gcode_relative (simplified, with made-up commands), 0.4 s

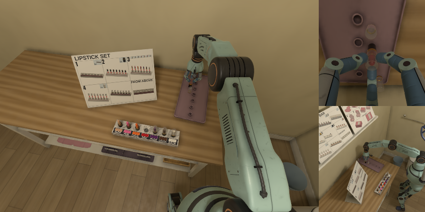R 683 -28 77, 0 0 -100, 70 71 0, 19, tips 0 -17 147, 14 8 147, -16 9 147. Base. Head -3 56. Camera 41 207 746, 56 -3 -83, -5 -100 0

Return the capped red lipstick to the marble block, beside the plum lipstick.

G91 G1 X0.0 Y0.0 Z0.0 A0.0 B0.0 C0.0 S0.5
M100 (thumb) 0.0 10.5 -4.7
M100 (index) -9.6 -5.6 -6.2
M100 (middle) 12.3 -6.8 -7.0
